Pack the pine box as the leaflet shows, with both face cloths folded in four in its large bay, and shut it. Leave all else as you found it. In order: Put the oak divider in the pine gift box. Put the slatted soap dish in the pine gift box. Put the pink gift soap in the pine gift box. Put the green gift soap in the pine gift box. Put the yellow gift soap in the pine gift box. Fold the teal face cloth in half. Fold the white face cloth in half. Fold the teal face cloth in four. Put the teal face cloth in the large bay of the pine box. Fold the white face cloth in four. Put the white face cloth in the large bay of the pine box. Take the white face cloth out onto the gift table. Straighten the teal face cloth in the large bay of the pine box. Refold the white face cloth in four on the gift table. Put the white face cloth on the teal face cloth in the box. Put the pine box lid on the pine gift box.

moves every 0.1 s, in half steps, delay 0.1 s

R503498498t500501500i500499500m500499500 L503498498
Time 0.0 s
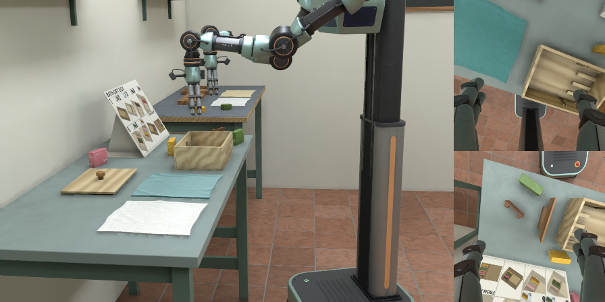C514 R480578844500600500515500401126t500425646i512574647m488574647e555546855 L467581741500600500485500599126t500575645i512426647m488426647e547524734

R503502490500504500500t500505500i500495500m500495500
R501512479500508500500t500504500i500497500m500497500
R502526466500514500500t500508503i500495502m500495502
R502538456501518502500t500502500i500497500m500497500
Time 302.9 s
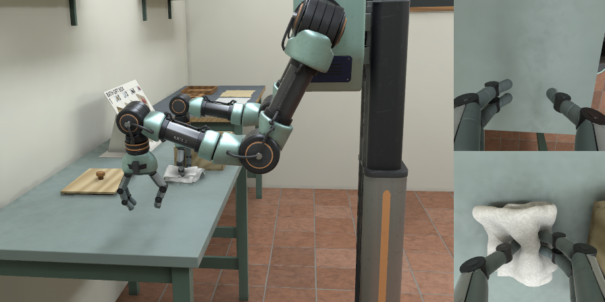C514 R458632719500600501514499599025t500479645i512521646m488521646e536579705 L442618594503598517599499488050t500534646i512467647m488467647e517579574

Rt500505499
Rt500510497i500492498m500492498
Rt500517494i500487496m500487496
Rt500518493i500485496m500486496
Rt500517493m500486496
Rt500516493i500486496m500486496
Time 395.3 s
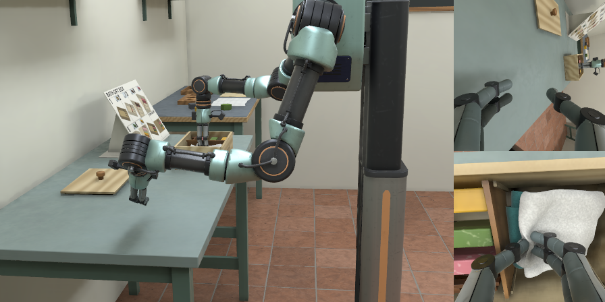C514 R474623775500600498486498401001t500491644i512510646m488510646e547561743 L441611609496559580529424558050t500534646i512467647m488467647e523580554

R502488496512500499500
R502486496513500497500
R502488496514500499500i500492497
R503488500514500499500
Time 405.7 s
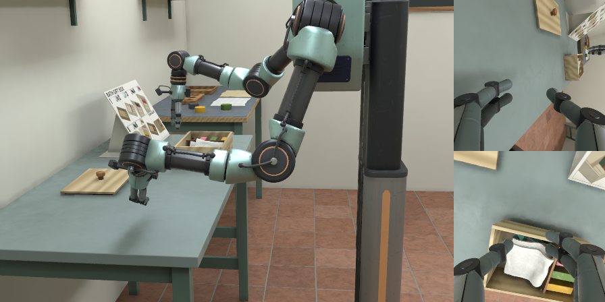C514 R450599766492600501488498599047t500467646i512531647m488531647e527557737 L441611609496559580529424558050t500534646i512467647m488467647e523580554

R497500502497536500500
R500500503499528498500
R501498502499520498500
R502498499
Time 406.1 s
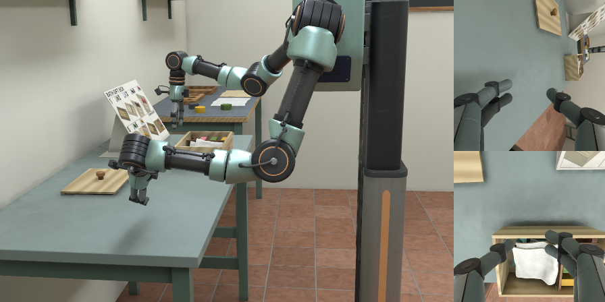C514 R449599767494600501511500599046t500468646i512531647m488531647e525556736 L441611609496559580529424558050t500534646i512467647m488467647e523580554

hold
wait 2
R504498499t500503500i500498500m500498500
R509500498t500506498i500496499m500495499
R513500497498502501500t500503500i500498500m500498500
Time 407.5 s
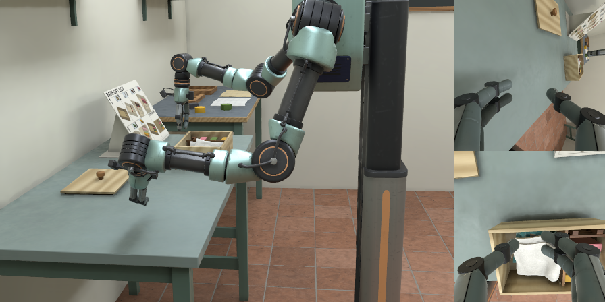C514 R454601767494600499514502599031t500476645i512525646m488525646e530557738 L441611609496559580529424558050t500534646i512467647m488467647e523580554

R513502500t500502500i500499500m500499500
R512502499t500507498i500495499m500495499
R512502499t500499500i500499500m500499500
R512504499t500503500i500497500m500497500
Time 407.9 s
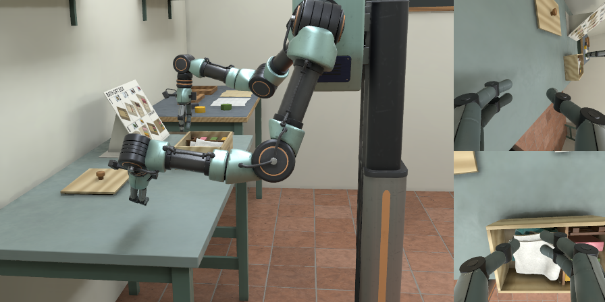C514 R456602768494600497514503599027t500479645i512523646m488523646e532558740 L441611609496559580529424558050t500534646i512467647m488467647e523580554

R513504500497500500500t500498502i500499501m500499501
R513504500t500502500i500498500m500498500
R513502500t500502500i500498500m500498500
R512504499
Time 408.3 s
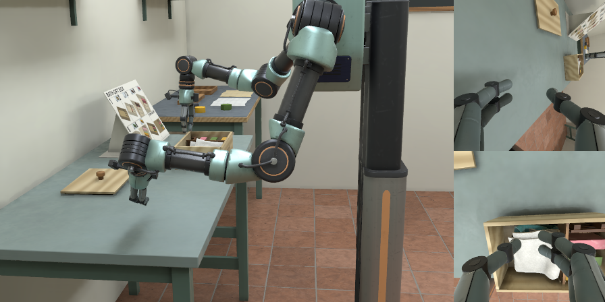C514 R458604768494600496514505599024t500479645i512521646m488521646e534558741 L441611609496559580529424558050t500534646i512467647m488467647e523580554

R510504500t500506498i500495499m500495499
R510504500497500500500t500501500i500499500m500499500
R512502499t500505499i500496499m500496499
R512504499t500498501i500501500m500501500
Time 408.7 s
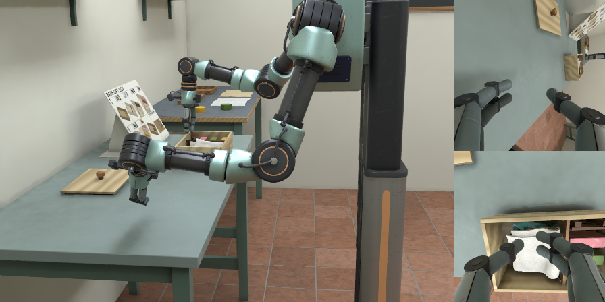C514 R460605768494600495514505599016t500484644i512517646m488517646e536558741 L441611609496559580529424558050t500534646i512467647m488467647e523580554

R511504502t500502500i500498500m500498500
R511504502499500498500t500499501i500498501m500498501
R512502499497500500500t500502500i500499500m500499500
R510502497t500507497i500495498m500495498
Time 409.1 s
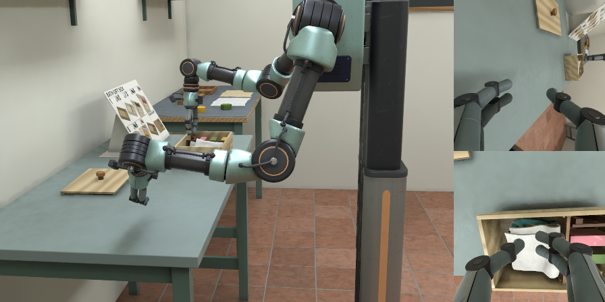C514 R462606768495600495514506599015t500485645i512516646m488516646e538558742 L441611609496559580529424558050t500534646i512467647m488467647e523580554

R509504498499500498500t500500501i500499500m500499500
R510504500499500498500t500502500i500498500m500498500
R510504497t500498502i500499501m500499501
R512506499499500498500t500502499i500499500m500499500
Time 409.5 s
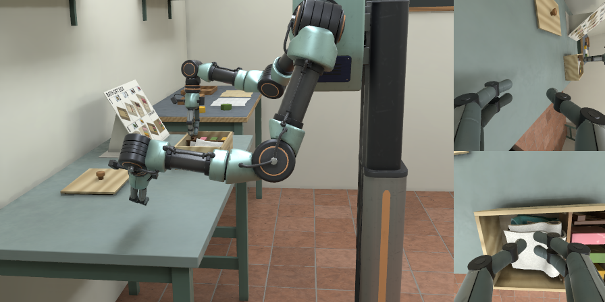C514 R464608768496600493514508599010t500487645i512514646m488514646e540559743 L441611609496559580529424558050t500534646i512467647m488467647e523580554

R512504499t500499501i500501501m500501501
R510504497497500500500t500501500i500501500m500501500
R510506497t500504499i500497499m500497499
R512506499499500498500t500499500i500499500m500499500
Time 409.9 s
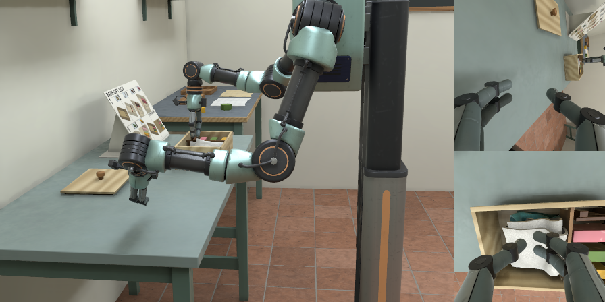C514 R466609768496600492514509599010t500487645i512514646m488514646e541559743 L441611609496559580529424558050t500534646i512467647m488467647e523580554

R512506499t500503499i500497499m500497499
R512506499t500499501i500500501m500501501
R510506497499500498500t500503501i500497501m500497501
R509506498t500503501i500497501
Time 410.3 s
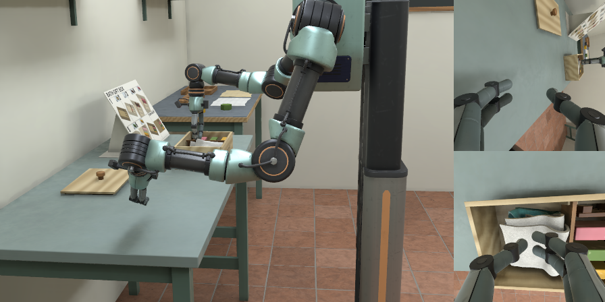C514 R468611768497600491514509599005t500489644i512512646m488512646e543559744 L441611609496559580529424558050t500534646i512467647m488467647e523580554

R509506498t500504500i500495500m500496500
R510506500t500504500i500495500m500495500
R510506500497500500500t500503500i500495500m500495500
R509506498t500503499i500498499m500497499
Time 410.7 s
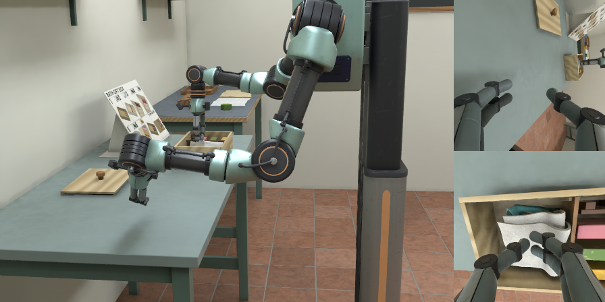C514 R469613768498600491514510598000t500493645i512508647m488508647e544559744 L441611609496559580529424558050t500534646i512467647m488467647e523580554

R506506498t500508496i500494497m500494497
R506508498t500512494i500491496m500491496
R506508498t500512494i500491496m500491496
R508508497
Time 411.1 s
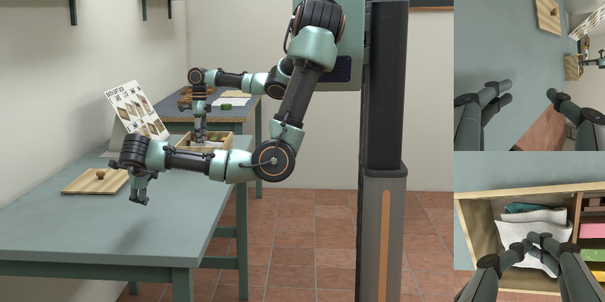C514 R471615768498599489514511598000t500497644i512504646m488504646e545560744 L441611609496559580529424558050t500534646i512467647m488467647e523580554

R508508497t500510495
R506508498
R504510499
R504510499
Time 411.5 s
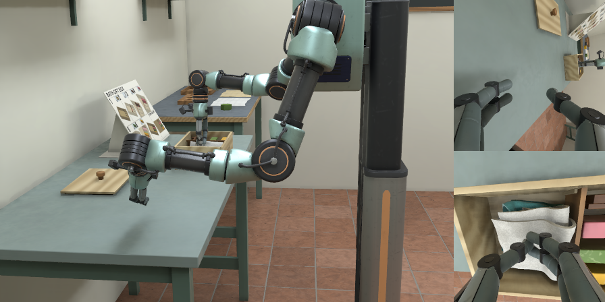C514 R472617768498599489514511598000t500498644i512504646m488504645e546560744 L441611609496559580529424558050t500534646i512467647m488467647e523580554

R503508498
R502508499
R503508500
R504508499
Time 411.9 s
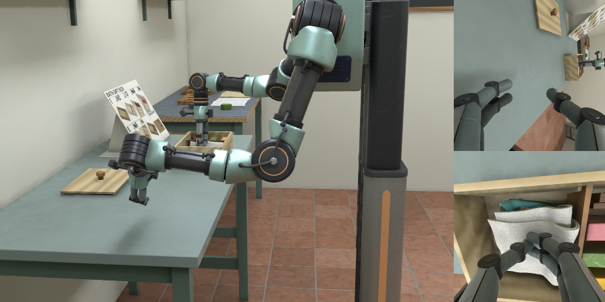C514 R472620768498599489514511598000t500498644i512504646m488504645e546561743 L441611609496559580529424558050t500534646i512467647m488467647e523580554

R503510498
R503508498
R502508499
R503510498
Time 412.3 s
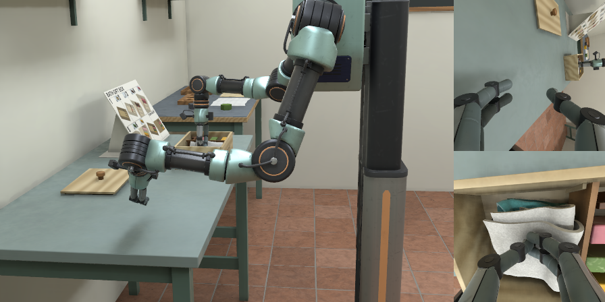C514 R472622768498599489514511598000t500498644i512504646m488504645e546562742 L441611609496559580529424558050t500534646i512467647m488467647e523580554

R503508498
hold
hold
hold
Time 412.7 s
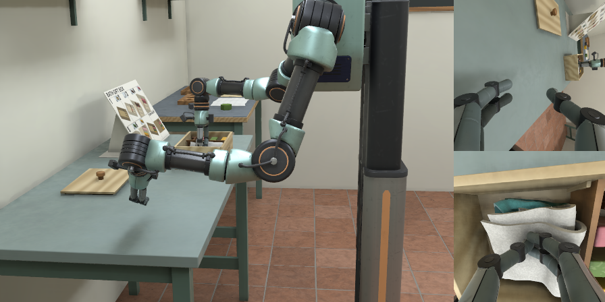C514 R472624768498599489514511598000t500498644i512504646m488504645e546562742 L441611609496559580529424558050t500534646i512467647m488467647e523580554

hold
R502498499499500498500
R502498496
R501498492
R502498489
R500498487498500501500
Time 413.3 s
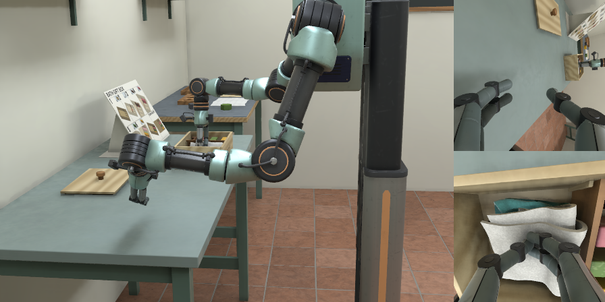C514 R472624768499599489514511598000t500498644i512504646m488504645e545562742 L441611609496559580529424558050t500534646i512467647m488467647e523580554

R500498487
R500496487
R499498488
R499498488497500500500
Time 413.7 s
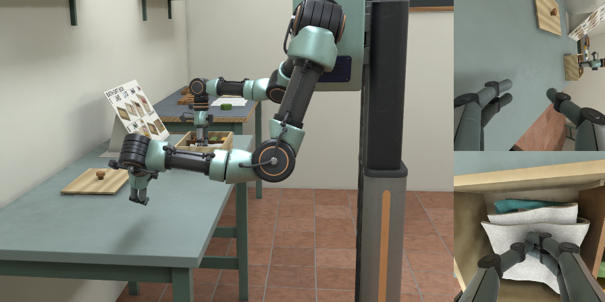C514 R472624765499599488514512598000t500498644i512504646m488504645e546563741 L441611609496559580529424558050t500534646i512467647m488467647e523580554

R502498489
R502498489
R502500489498500501500
R502498489
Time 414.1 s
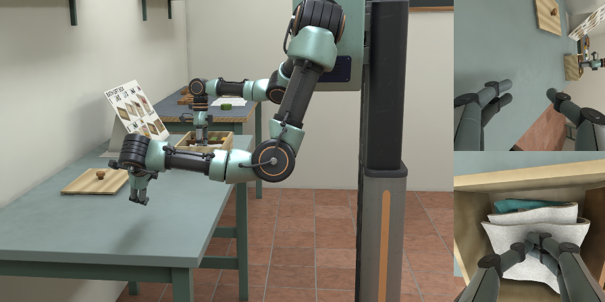C514 R472624763499599487514513598000t500498644i512504646m488504645e546563740 L441611609496559580529424558050t500534646i512467647m488467647e523580554

R501498492
R501498494
hold
R500496497
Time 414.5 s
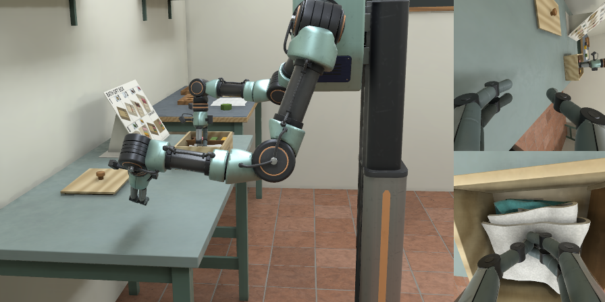C514 R471624762498599486514514598000t500498644i512504646m488504645e546564740 L441611609496559580529424558050t500534646i512467647m488467647e523580554

hold
hold
R502488499500496500500
R500476500503490500500
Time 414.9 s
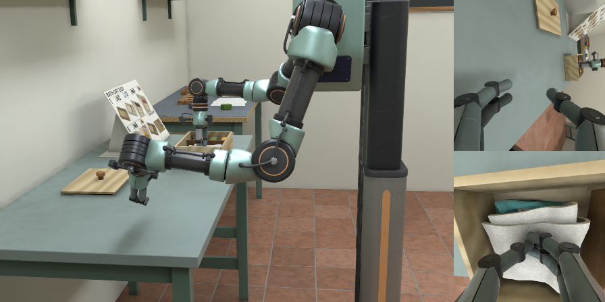C514 R471624761498599486514514598000t500498644i512504646m488504645e546564740 L441611609496559580529424558050t500534646i512467647m488467647e523580554

R499462506507482502500
R500454507507476502500
R499458506505470504500
R496468505506466505500
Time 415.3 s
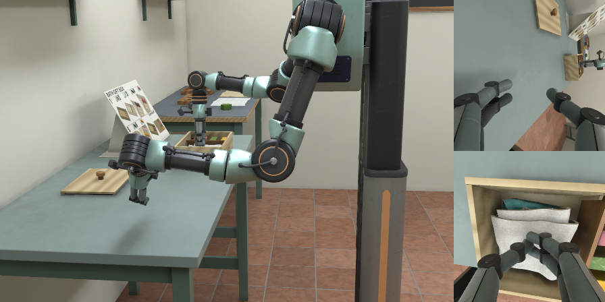C514 R471616763499599490499510599000t500498644i512504646m488504645e547562742 L441611609496559580529424558050t500534646i512467647m488467647e523580554

R496478505506464505500t500505497i500495498m500496498
R496480505505462504500t500497500i500501500m500502500
R497482502504464505500t500492502i500506501m500506501
R497484502504464505500
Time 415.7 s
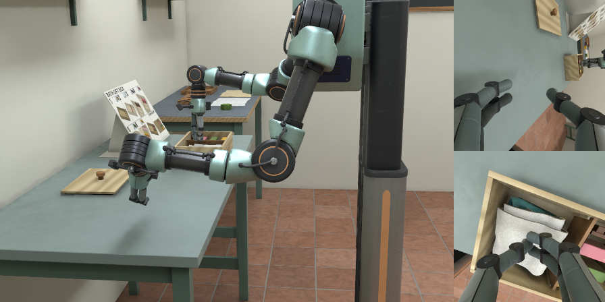C514 R470612764498600493472506596000t500496644i512504646m488505646e546561743 L441611609496559580529424558050t500534646i512467647m488467647e523580554

R498488504504462505500t500493501i500506501m500506501
R498488504504462505500t500495500i500505500
R498490504502462503500m500503500
R498492504504464502500t500497500i500503500m500503500
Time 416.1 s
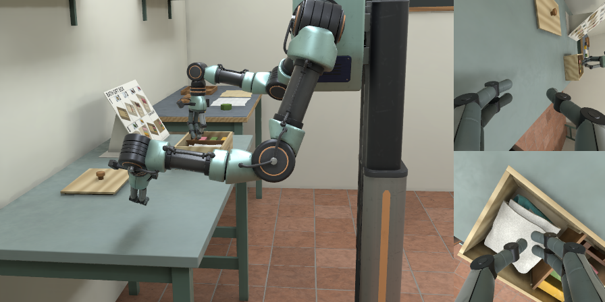C514 R469609765496600495446502584006t500488645i512511646m488511647e546560744 L441611609496559580529424558050t500534646i512467647m488467647e523580554

R497494502504464502500m500502500
R497494502504464502500t500498500i500502500m500502500
R498494504504464502500
R500496503504464502500t500498500i500502500m500502500
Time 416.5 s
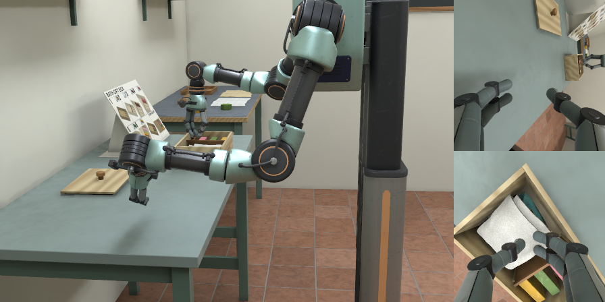C514 R468608767496600497425499566011t500485645i512513646m488513647e545560744 L441611609496559580529424558050t500534646i512467647m488467647e523580554

R500496503504462502500
R497496502504462502500t500498500i500502500m500502500
R497494502503464500500
R498494504503464500500t500498500i500502500m500502500
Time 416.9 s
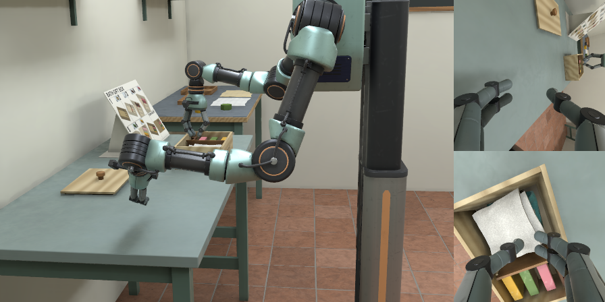C514 R467608768495600498409497542015t500483645i512515646m488515647e544560743 L441611609496559580529424558050t500534646i512467647m488467647e523580554

R498496504504462502500
R498496504504462502500t500498500i500502500m500502500
R498498504504462502500
R497498502503464500500i500502500m500502500
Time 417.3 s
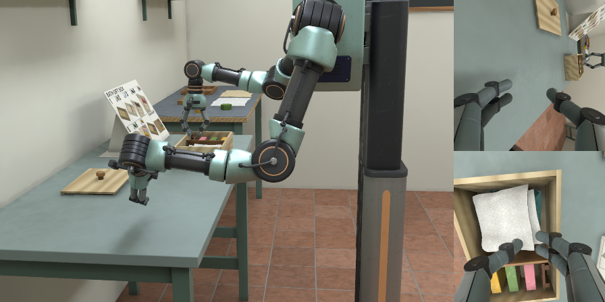C514 R466608769495600499401495514019t500481645i512517647m488517647e543560743 L441611609496559580529424558050t500534646i512467647m488467647e523580554

R497498502503464500500t500499500i500501500
R497496502504462499500t500499500i500501500
R500496503506464501500t500499500i500501500m500501500
R500498503503464500500t500498500i500502500m500502500
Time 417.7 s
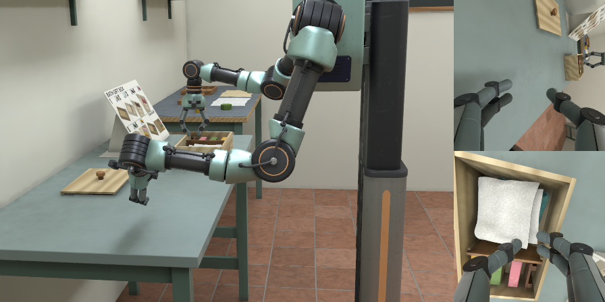C514 R465608770495600500401495486021t500480645i512518647m488519647e542560743 L441611609496559580529424558050t500534646i512467647m488467647e523580554

R500498503503464500500m500501500
R497498502504462499500m500502500
R497500502504462499500i500501500m500501500
R498500501504464499500t500499500i500501500m500502500
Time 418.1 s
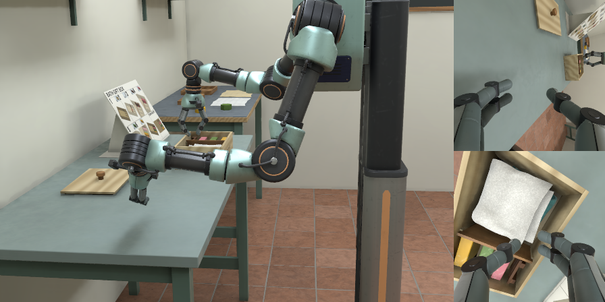C514 R464608771495600502409496459025t500479645i512520647m488520647e541560742 L441611609496559580529424558050t500534646i512467647m488467647e523580554

R498500501503464500500i500501500m500501500
R498500501503462500500t500498500i500501500m500501500
R500500503504464499500t500499500i500501500
R500502503504464499500t500498500i500502500m500501500
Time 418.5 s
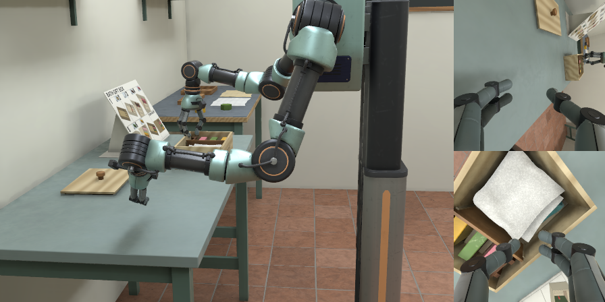C514 R463609772495600502424498435027t500477645i512521647m488521647e540560742 L441611609496559580529424558050t500534646i512467647m488467647e523580554

R500502503503462500500t500499500
R500504503503462500500t500499500m500502500
R500504503504464499500
R500504500504462499500t500499500i500501500
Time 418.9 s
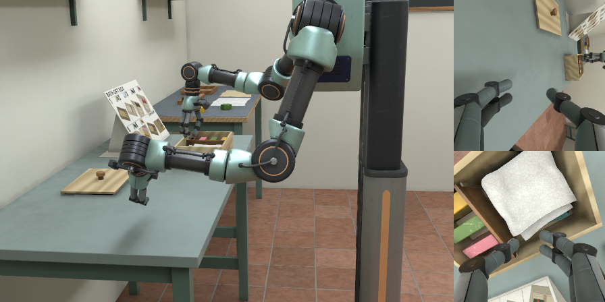C514 R463610773494600503445500417030t500476645i512523647m488523647e540560742 L441611609496559580529424558050t500534646i512467647m488467647e523580554

R500504500503462500500
R500506500503466500500
R500504500503472500500
R502502499502480499500
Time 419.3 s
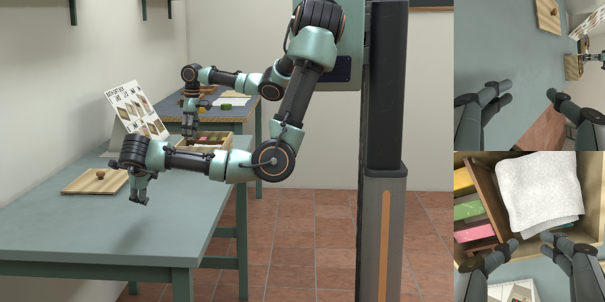C514 R462611773494600504469502405031t500475645i512524647m488524647e540560741 L441611609496559580529424558050t500534646i512467647m488467647e523580554

R502500499502490499500
hold
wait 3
R502498499
R502502499500496500500
